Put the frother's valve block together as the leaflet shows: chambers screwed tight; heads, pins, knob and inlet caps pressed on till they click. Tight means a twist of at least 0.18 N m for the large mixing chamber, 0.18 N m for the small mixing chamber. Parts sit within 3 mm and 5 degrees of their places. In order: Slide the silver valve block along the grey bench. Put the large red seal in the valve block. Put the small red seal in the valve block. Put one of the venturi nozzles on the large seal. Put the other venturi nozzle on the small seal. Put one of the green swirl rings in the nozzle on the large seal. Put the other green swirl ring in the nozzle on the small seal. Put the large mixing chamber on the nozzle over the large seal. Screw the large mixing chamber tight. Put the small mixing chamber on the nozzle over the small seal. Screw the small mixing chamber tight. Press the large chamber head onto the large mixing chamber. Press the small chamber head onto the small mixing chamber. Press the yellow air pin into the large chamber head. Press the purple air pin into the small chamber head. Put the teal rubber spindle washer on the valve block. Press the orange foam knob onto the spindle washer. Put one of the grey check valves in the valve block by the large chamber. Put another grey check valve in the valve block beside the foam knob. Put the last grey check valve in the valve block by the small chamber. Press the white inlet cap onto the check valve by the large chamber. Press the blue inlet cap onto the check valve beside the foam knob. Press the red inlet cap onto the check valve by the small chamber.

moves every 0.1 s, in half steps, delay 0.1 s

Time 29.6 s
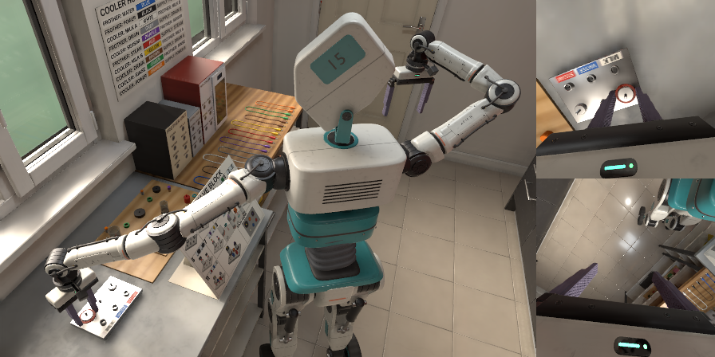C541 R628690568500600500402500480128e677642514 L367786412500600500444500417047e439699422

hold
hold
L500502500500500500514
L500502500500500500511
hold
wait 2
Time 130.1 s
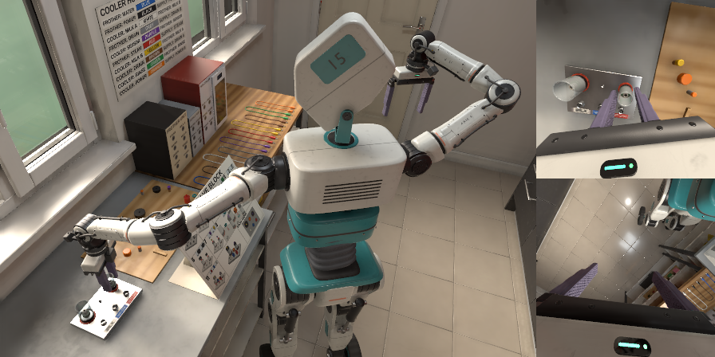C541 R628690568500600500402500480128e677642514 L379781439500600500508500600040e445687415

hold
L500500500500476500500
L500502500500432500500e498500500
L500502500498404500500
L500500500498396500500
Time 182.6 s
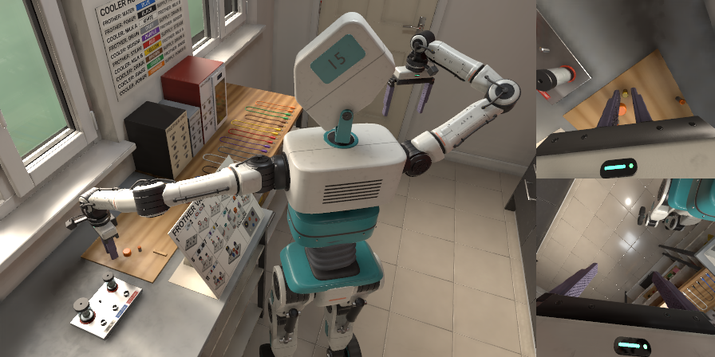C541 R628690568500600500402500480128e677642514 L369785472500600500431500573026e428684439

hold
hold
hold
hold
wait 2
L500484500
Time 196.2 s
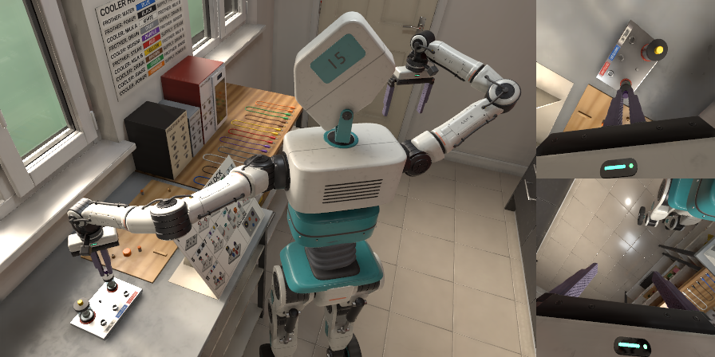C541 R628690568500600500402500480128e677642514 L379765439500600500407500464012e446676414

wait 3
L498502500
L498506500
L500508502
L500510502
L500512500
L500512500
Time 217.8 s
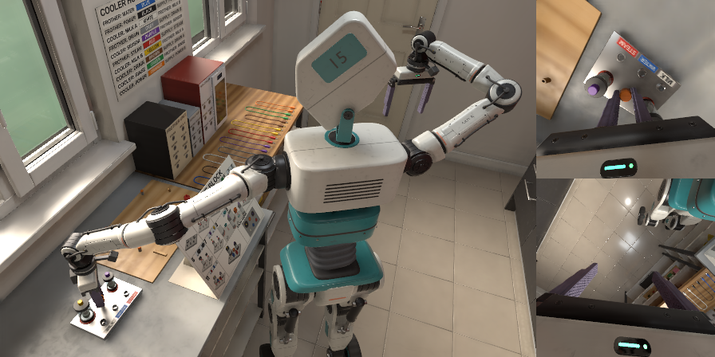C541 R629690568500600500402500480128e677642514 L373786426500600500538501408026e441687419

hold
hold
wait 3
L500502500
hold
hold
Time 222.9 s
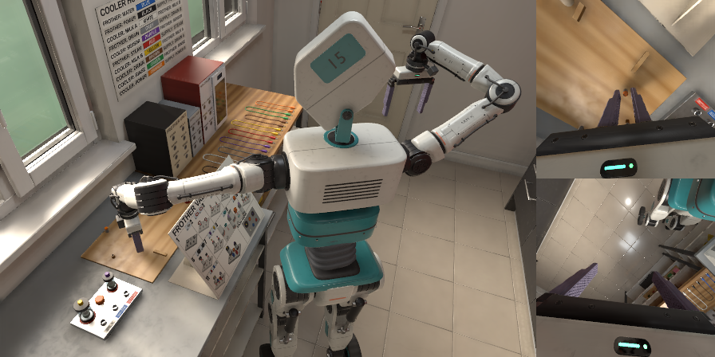C541 R628690568500600500402500480128e677642514 L391785480500600500543500410024e432676432

L500502500
hold
L500500500500500500476
L500500500e501506496
hold
hold
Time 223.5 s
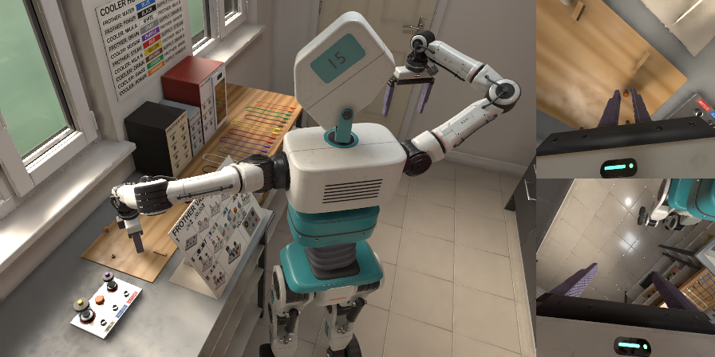C541 R628690568500600500402500480128e677642514 L391786480500600500543500410023e432676433

hold
hold
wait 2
L500482500
L499460496
L499436478
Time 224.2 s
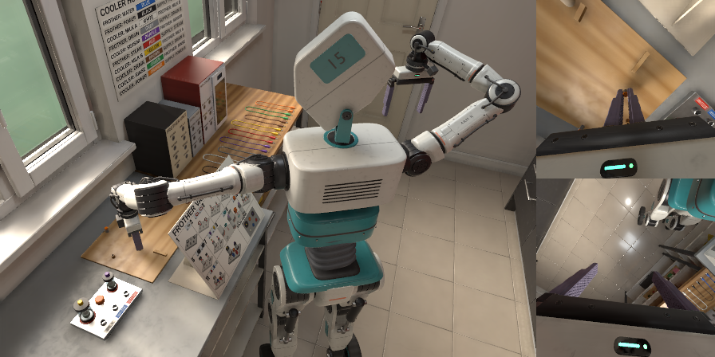C541 R628690568500600500402500480128e677642514 L391783480500600500543500410011e432676432

L494424456
L491436431
L489454411e540488452
L487470401500498498500
L487480395
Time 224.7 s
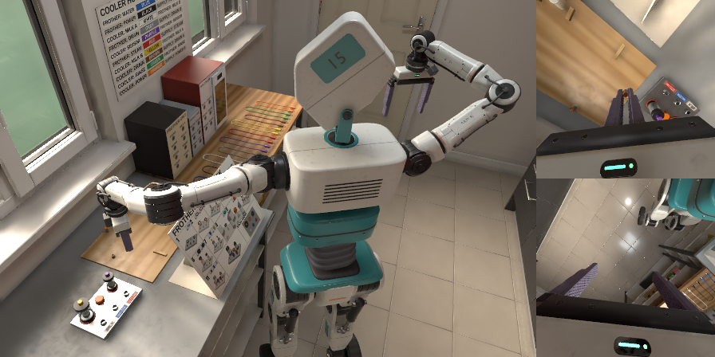C541 R628690568500600500402500480128e677642514 L389766463500600500544500410011e442670420

L485482395500498500500
L487482395498498500500
L487484395498498500500
L487488397
L485496395498498500500
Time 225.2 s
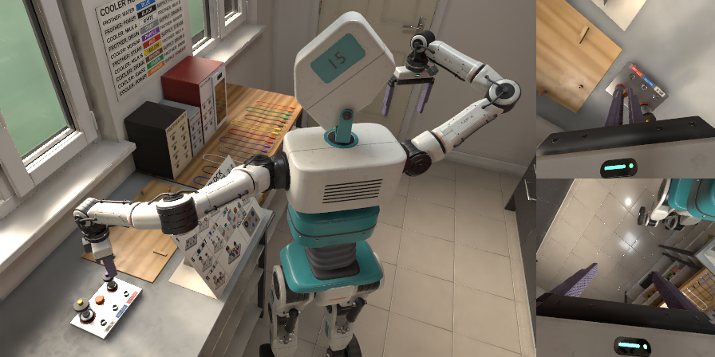C541 R628690568500600500402500480128e677642514 L385761433500600501545500411011e452669411

L485508397
L486532409
L490554425
L492564455498498502500
L495562480
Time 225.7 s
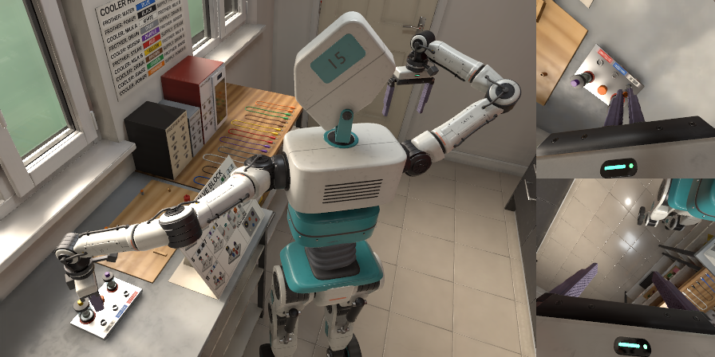C541 R628690568500600500402500480128e677642514 L382770409500600500546500411011e453677408

L499548494498500500500
L500530500
L500514500
hold
hold
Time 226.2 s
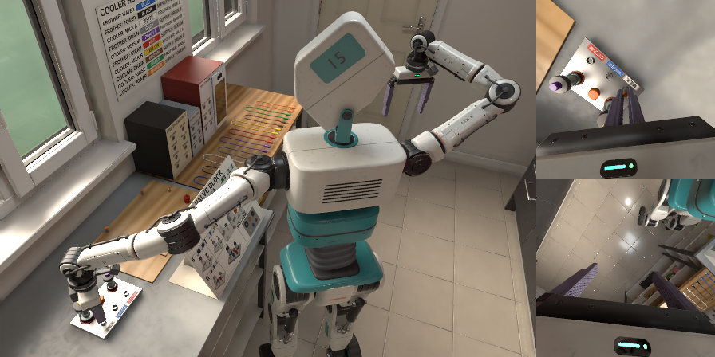C541 R628690568500600500402500480128e677642514 L382779407500600500547500411011e451683409

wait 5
L500502500
L500506500
L500510500
L500510500
L500510500
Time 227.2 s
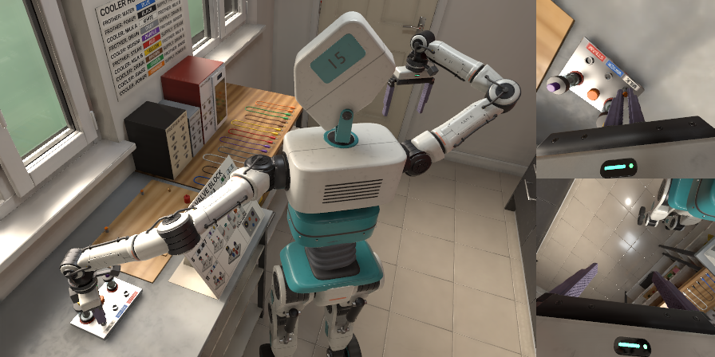C541 R628690568500600500402500480128e677642514 L382780407500600500547500412011e451684409

L500512500
L500512500
L500510500
L500506500
hold
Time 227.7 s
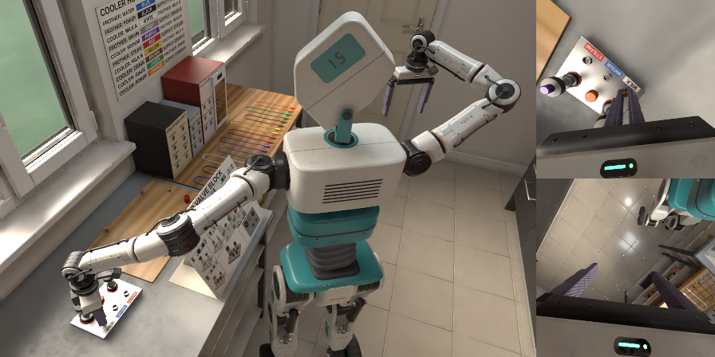C541 R628690568500600500402500480128e677642514 L382783407500600500547500412011e451686410

hold
L500500500500500500515
L500500500500500500511
hold
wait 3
L500492500
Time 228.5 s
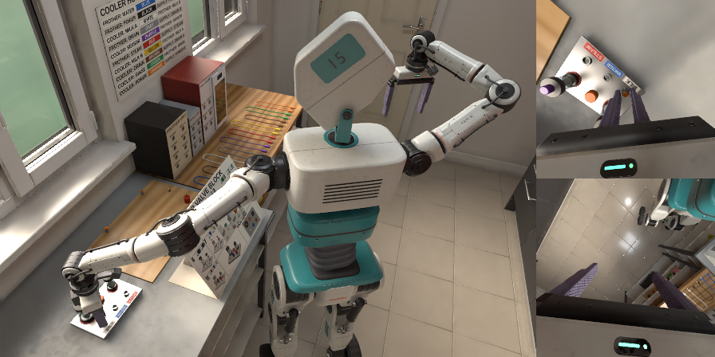C541 R628690568500600500402500480128e677642514 L382783407500600500547500412022e451686410

L500474500
L500448500500498500500
L500422502502496500500
L497416510502488498500
L491426527503476496500
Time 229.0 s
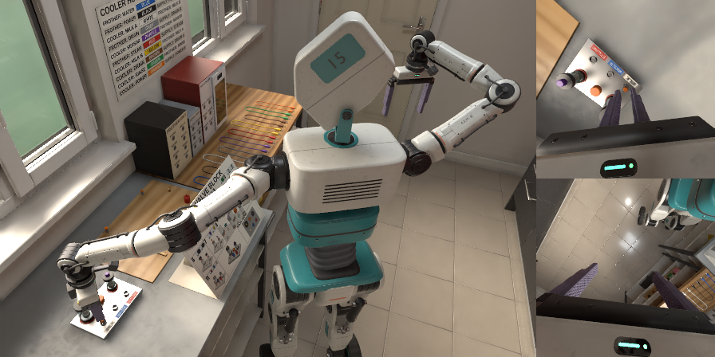C541 R628690568500600500402500480128e677642514 L382772407500600500548500412022e453680408

L486448548503468494500
L482472567503464496500
L480492577503464496504
L478504577505464495500
L476512578505466495500
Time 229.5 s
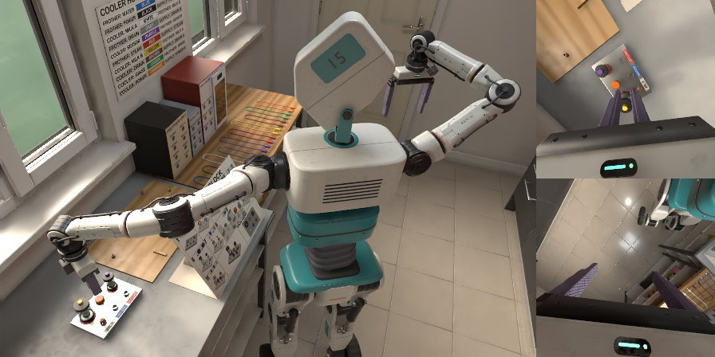C541 R628690568500600500402500480128e677642514 L378760421504600503572500430022e448673413

L478514577506466497500
L478512577506464497500
L478512577506464497500
L478512577506466499500
L478512577506466499500
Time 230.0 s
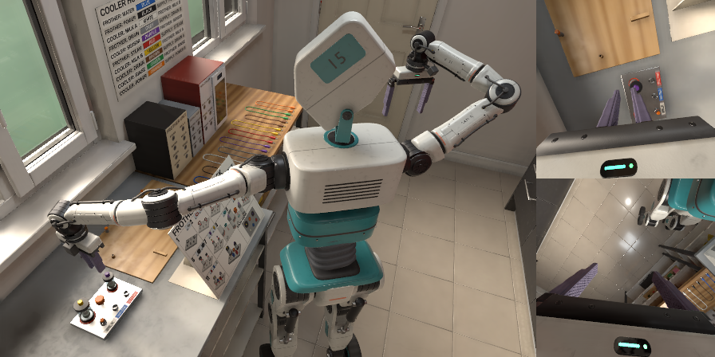C541 R628690568500600500402500480128e677642514 L371763443505599510591499459026e439676422

L478512577506466499503
L477514575506466499500
L477514575506464499500
L478512577506464501500
L478512577506466501495
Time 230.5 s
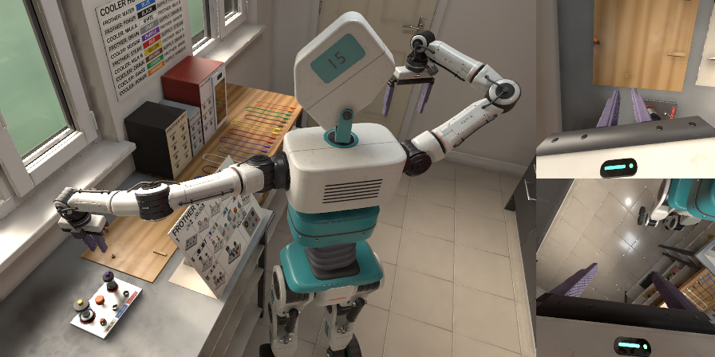C541 R628690568500600500402500480128e677642514 L365767465502599517600499491029e432679432

L480512577506466501500
L478514577506466501500
L477514575506466501505
L477514575506464503500
L477514575506464503500
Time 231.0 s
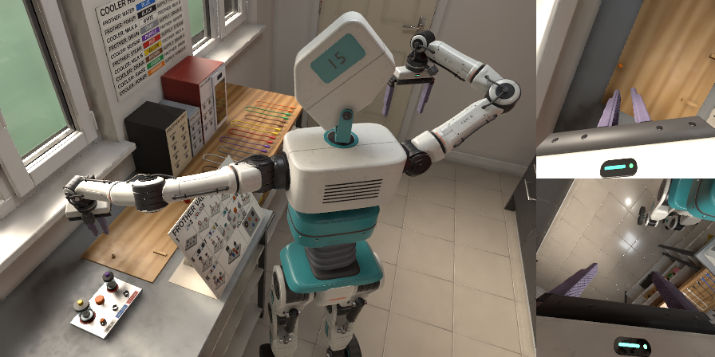C541 R628690568500600500402500480128e677642514 L358771486495598522597499525024e427682442

L480522567504466503500
L486536548504466503500
L491540527504474503500
L497532508
L498520500
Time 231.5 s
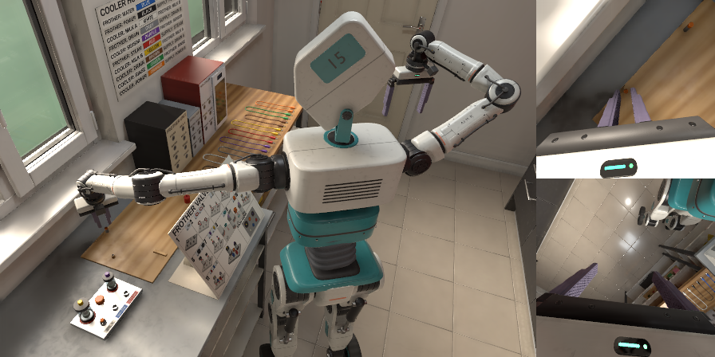C541 R628690568500600500402500480128e677642514 L354778502486596523585500553024e423685451

hold
hold
hold
hold
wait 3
L502514502
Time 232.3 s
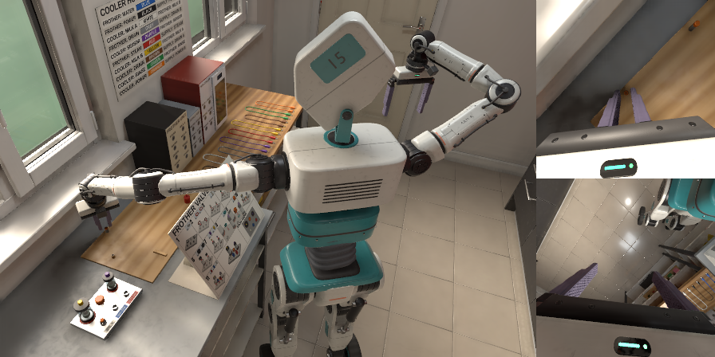C541 R628690568500600500402500480128e677642514 L354781502485596523584500554024e423685452

L502526504
L500522502
L498508500
hold
hold
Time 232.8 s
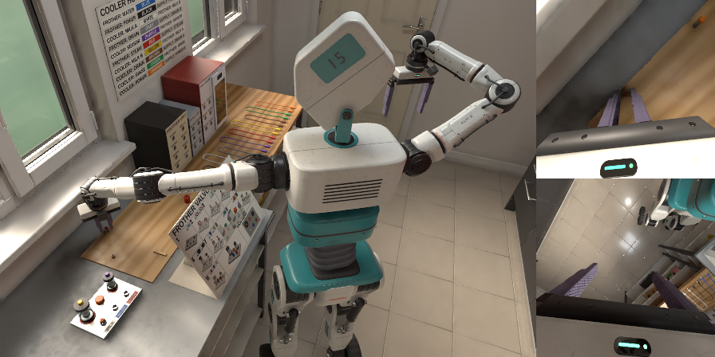C541 R628690568500600500402500480128e677642514 L354785502485596523584500554024e423687454

L500500500500498500476
hold
L500500500500500500500
hold
hold
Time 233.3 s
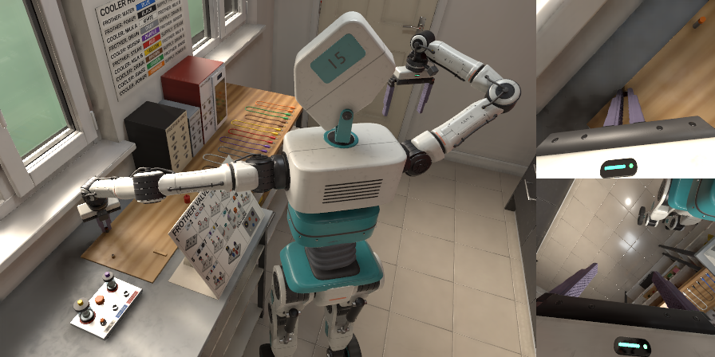C541 R628690568500600500402500480128e677642514 L354785502485596523584500554011e423687454

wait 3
L502480498
L503458494500502500500
L509434477500504500500
L517422458500508500500
L526430434500510500500
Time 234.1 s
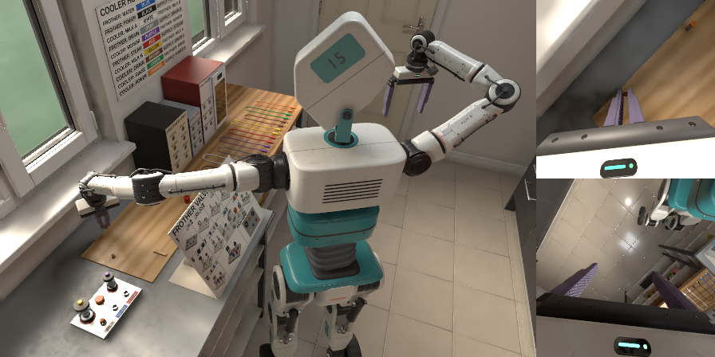C541 R628690568500600500402500480128e677642514 L355776500485596523585501553011e424683448

L533448415502512498500e538470420
L538466404502514498500e542478422
L540480400500516498500e543484430
L542486400500516498500e548490433
L540488400500516498500
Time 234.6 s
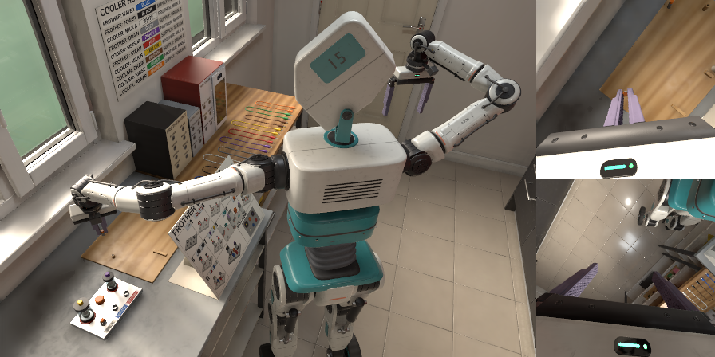C541 R628690568500600500402500480128e677642514 L364763476488596525591501542011e436675426

L539488398500516498500
L539488398500518498500
L541490398500518498500
L540492400500516498500
L540500400500514500500
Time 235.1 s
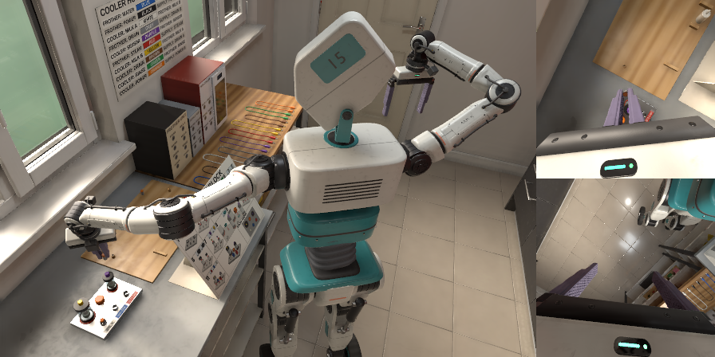C541 R628690568500600500402500480128e677642514 L375759448492596527596500527011e450674411

L538512400498514500500
L535536411498514498500
L527556426500512498500
L516566454500510500500
L507566479498508500500
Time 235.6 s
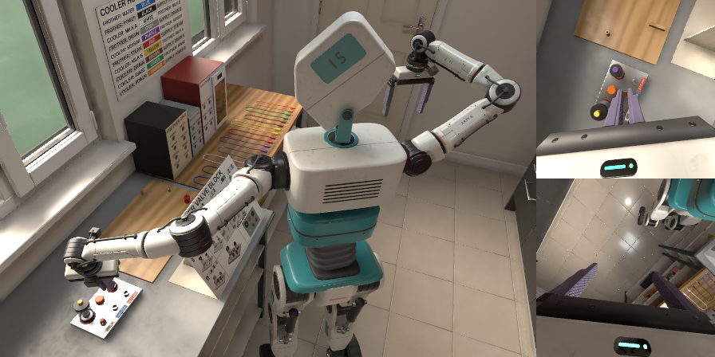C541 R628690568500600500402500480128e677642514 L385766423497596528599500514011e460680403

L503550494
L500532498
L500514500
L500504500
hold
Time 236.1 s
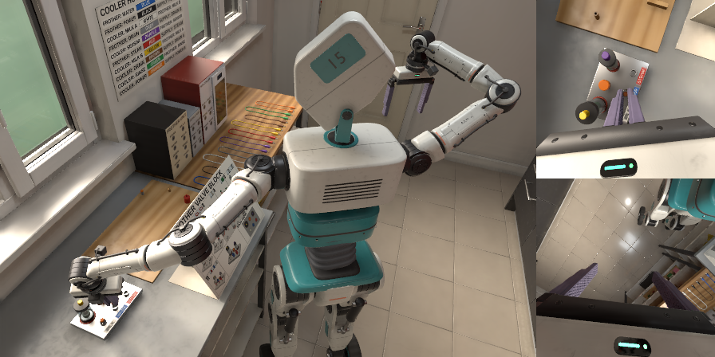C541 R628690568500600500402500480128e677642514 L387778420497596528599500510011e459687404

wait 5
L500502500
L502504500
L500508502
L500512500
L500512500
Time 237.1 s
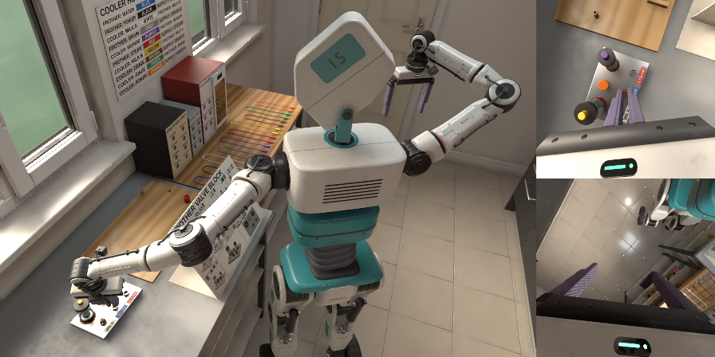C541 R628690568500600500402500480128e677642514 L387779420497596527599500510011e459688404

L500512500
L500510500
L500510500
L500508500
hold
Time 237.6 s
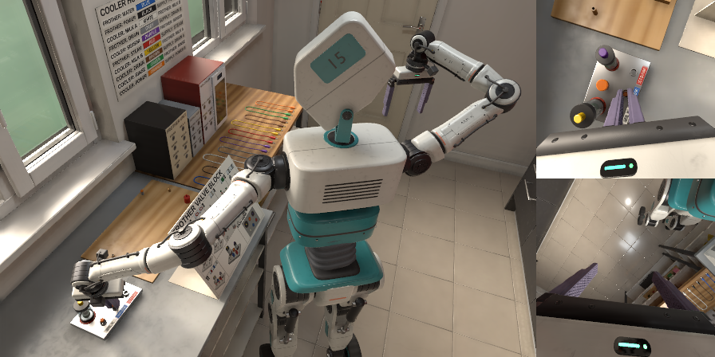C541 R628690568500600500402500480128e677642514 L387782420497596527599500510011e458689404

hold
L500500500500500500515
L500500500500500500511
hold
hold
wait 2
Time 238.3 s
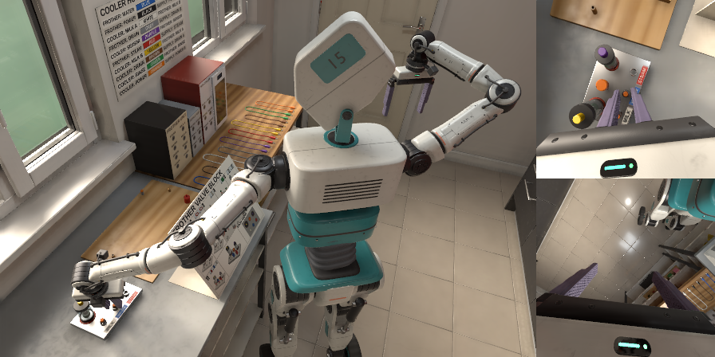C541 R628690568500600500402500480128e677642514 L387783420497596527599500510022e458690404

L500494502
L500476502
L501454506
L499430520
L497420543502498500500
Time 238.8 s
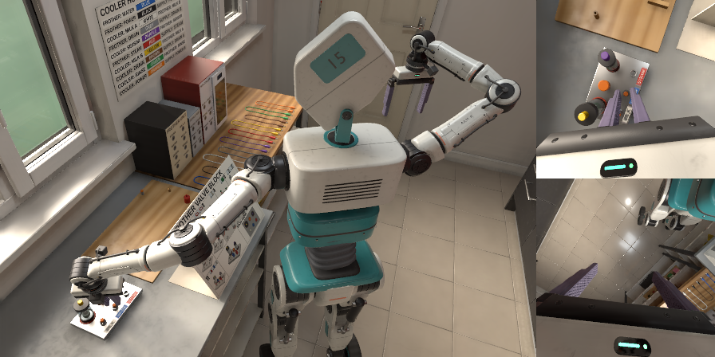C541 R628690568500600500402500480128e677642514 L387777421497596527599500511022e459686404

L495430567
L491448588502498500500
L491470600502496500500
L491486604502496500500
L491498604502496500500
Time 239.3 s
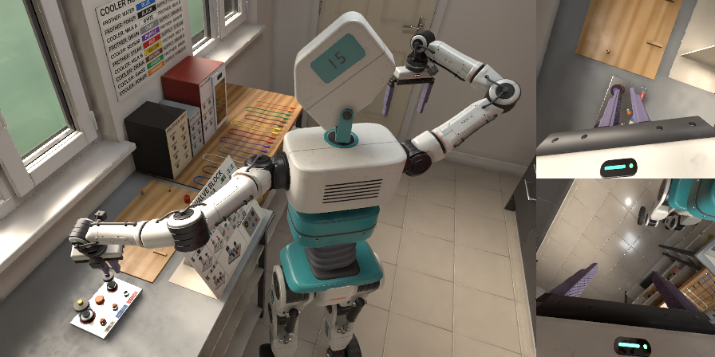C541 R628690568500600500402500480128e677642514 L385761441496596528599500513022e458675406

L491506604502496502500
L491510604504496501500
L491512606504496499505
L489512606502496500500
L489514604502494502500
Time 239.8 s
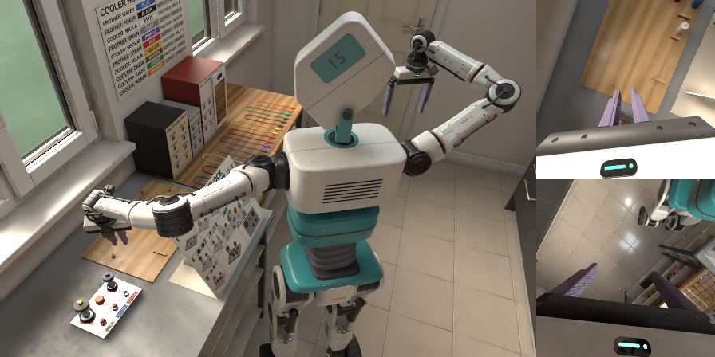C541 R628690568500600500402500480128e677642514 L382762470495595530599500517022e447673414

L491514604504494501500
L491512604504496501497
L491512604502496502500e458520554
L491512604502494502500
L491512604502494502507
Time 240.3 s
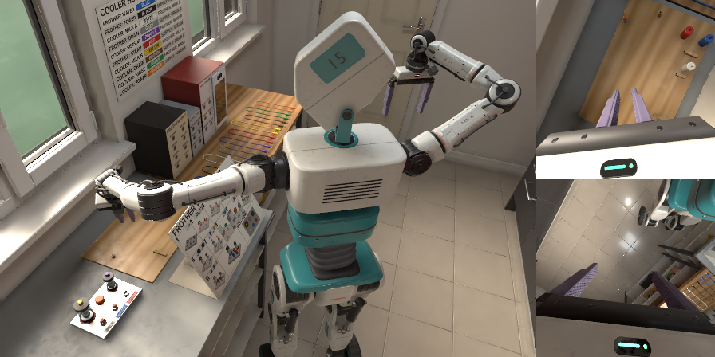C541 R628690568500600500402500480128e677642514 L379766499493595531598500521027e434676429

L491512604502496502500
L489512606502496502500
L489512604502496502500
L491512604502496502500
L491512604502496502500
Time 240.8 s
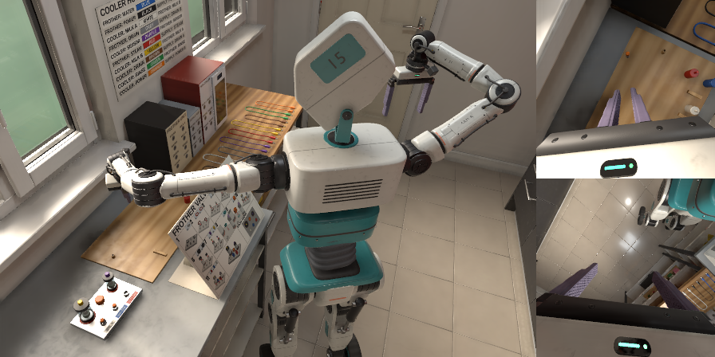C541 R628690568500600500402500480128e677642514 L377770529492594533597500526024e424683449

L491514602
L491520590502498502500
L494534563
L494540535
L498534514
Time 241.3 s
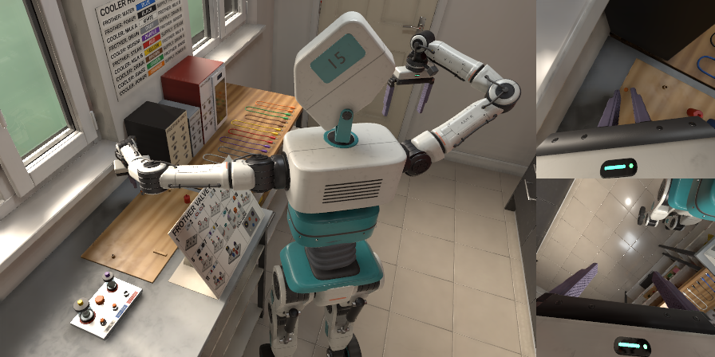C541 R628690568500600500402500480128e677642514 L375775554491594533596499528024e421692471

L498522502
L500510498
hold
hold
hold
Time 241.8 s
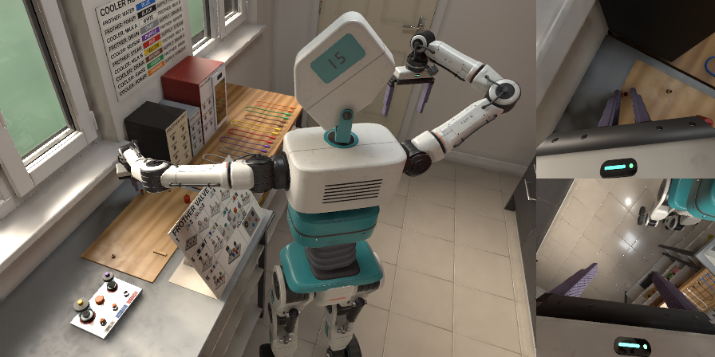C541 R628690568500600500402500480128e677642514 L374781556490594534596500528024e422695474

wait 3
L498502500
L496506502
L498514502
L500520500
L500516500
hold
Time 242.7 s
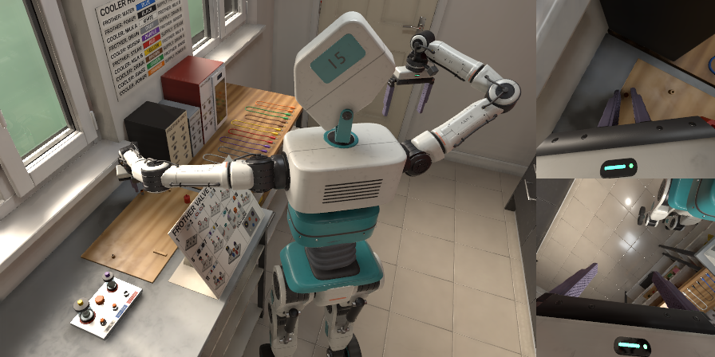C541 R628690568500600500402500480128e677642514 L374784556490594534596500528024e422696475

L500502500
L500500500500498500476
L500500500
hold
hold
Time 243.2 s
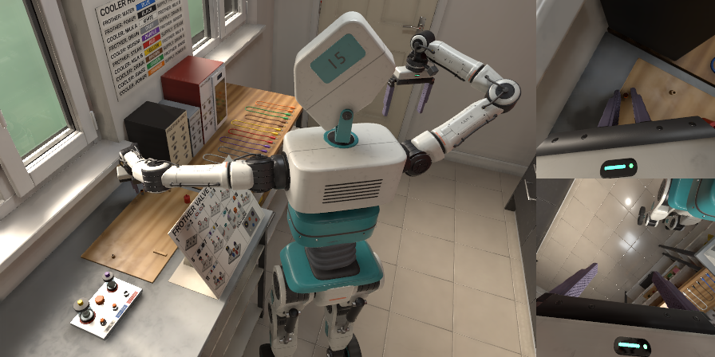C541 R628690568500600500402500480128e677642514 L374785556490594534596500529024e422696476

hold
hold
hold
hold
L499482496500502500500
L502466486500504500500
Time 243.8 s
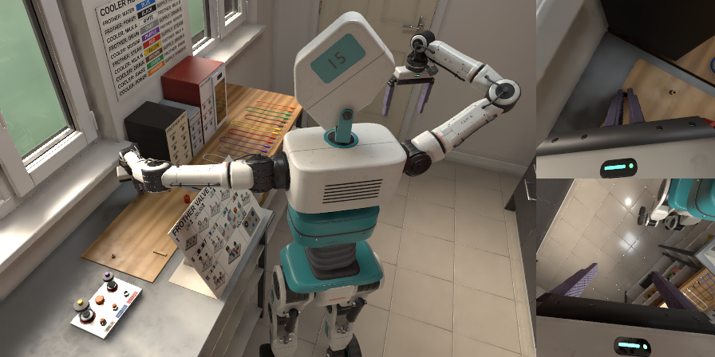C541 R628690568500600500402500480128e677642514 L374784556490594534596500529011e422696476

L508464453500510500500
L512474418500516500500
L513484399500518498500
L517490395500520498500
L517494393500524498500e516462421
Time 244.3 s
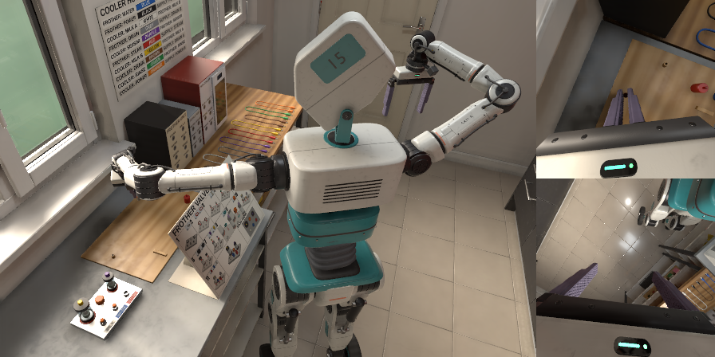C541 R628690568500600500402500480128e677642514 L376777537493594535599501517011e422688459

L517494393500524498500e519472427
L517494395500524498500
L517494393500526498500
L517494393500526498500
L515492395500526498500
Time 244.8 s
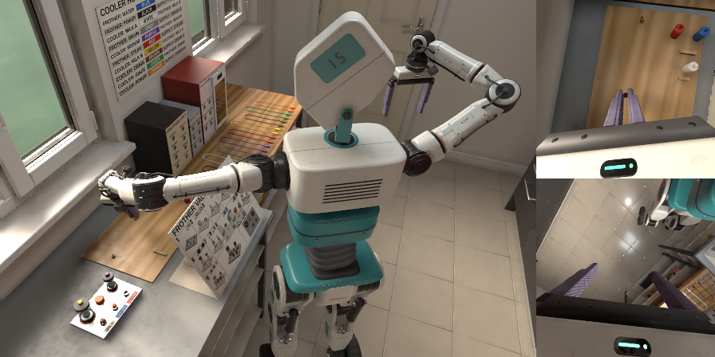C541 R628690568500600500402500480128e677642514 L381775507502593536600500493011e428679439

L515494395498528500500
L515494393498528500500
L517494393500526498500
L517492393500526498500
L515492395500526500500
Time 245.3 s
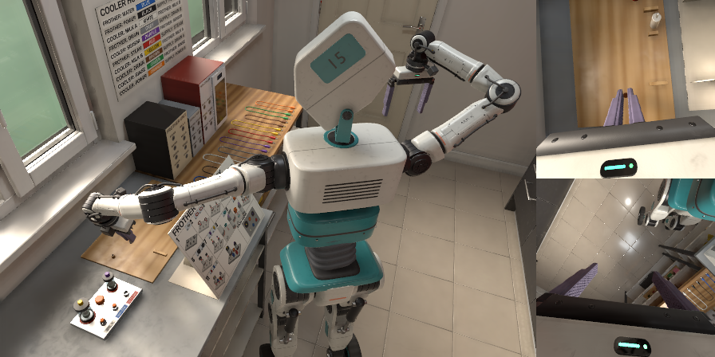C541 R628690568500600500402500480128e677642514 L386773478511593534595500468011e437675425

L515494395498526500500e526508466
L515494395498526498500
L515494395500524500500
L515494395500522500500
L514498401498520500500
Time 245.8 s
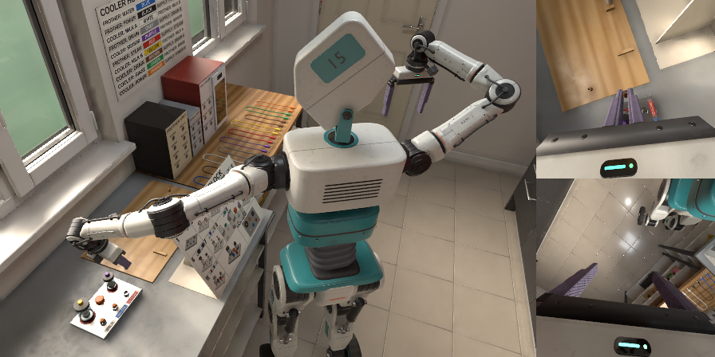C541 R628690568500600500402500480128e677642514 L390771448519593531584501447011e445677416

L510516424498518498500
L508532451498516498500
L503534477
L499528494
L500514500
